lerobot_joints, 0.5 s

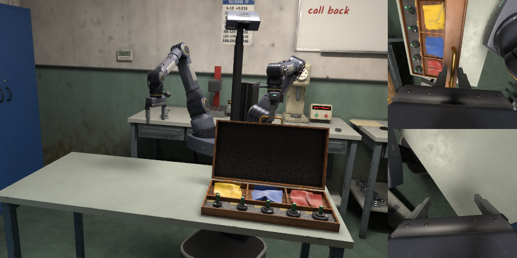R joints -11 9 -7 107 -21 66 -77, 394 -241 265, 0 0 -100, 100 0 0, 108. L joints 1 -34 -3 125 -26 79 -68, 216 328 331, 15 7 -99, -89 -41 -17, 25. Torso joints 598. Base. Camera 1637 886 636, -79 -56 -24, -58 81 3
{"right_j1.pos": -10.8, "right_j2.pos": 9.4, "right_j3.pos": -6.8, "right_j4.pos": 107.5, "right_j5.pos": -20.8, "right_j6.pos": 65.9, "right_j7.pos": -76.8, "right_grip.pos": 98, "left_j1.pos": 1.1, "left_j2.pos": -34.3, "left_j3.pos": -3.3, "left_j4.pos": 125.1, "left_j5.pos": -25.5, "left_j6.pos": 78.8, "left_j7.pos": -68.1, "left_grip.pos": 23, "t1.pos": 597.5, "forward.pos": 0.0, "left.pos": 0.0, "turn_left.pos": 0.0}

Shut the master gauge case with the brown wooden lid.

{"right_j1.pos": -10.8, "right_j2.pos": 9.4, "right_j3.pos": -6.8, "right_j4.pos": 107.5, "right_j5.pos": -20.8, "right_j6.pos": 65.9, "right_j7.pos": -76.8, "right_grip.pos": 98, "left_j1.pos": 1.1, "left_j2.pos": -34.5, "left_j3.pos": -3.1, "left_j4.pos": 125.0, "left_j5.pos": -25.5, "left_j6.pos": 78.9, "left_j7.pos": -68.0, "left_grip.pos": 11, "t1.pos": 597.5, "forward.pos": 0.0, "left.pos": 0.0, "turn_left.pos": 0.0}
